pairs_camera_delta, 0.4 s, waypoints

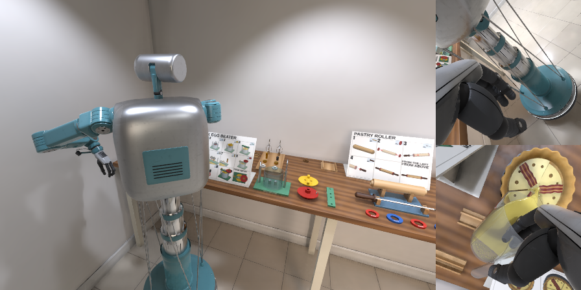R -224 -86 1559, 61 15 78, -30 95 4, 41, tips 16 20 124, 22 76 125, 4 76 125. L -657 172 1271, 1 92 39, -91 -16 39, 33, tips 15 -23 125, 21 -71 126, 4 -71 125. Base. Camera 1585, -1 -92 -38

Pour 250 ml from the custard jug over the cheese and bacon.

R: position x=-2 y=+1 z=-2 rotation rx=+1.0 ry=+0.4 rz=-1.0 grip=-15 thumb thumb_x=+4 thumb_y=+37 thumb_z=-13 index index_x=-1 index_y=-26 index_z=-8 middle middle_x=+0 middle_y=-14 middle_z=-4 | L: position x=+0 y=+0 z=-1 rotation rx=+0.0 ry=+0.5 rz=-0.2 thumb thumb_x=+0 thumb_y=+0 thumb_z=+0 index index_x=+0 index_y=+1 index_z=+0 middle middle_x=+0 middle_y=+0 middle_z=+0 | base forward=+0 left=+0 turn_left=+0.0
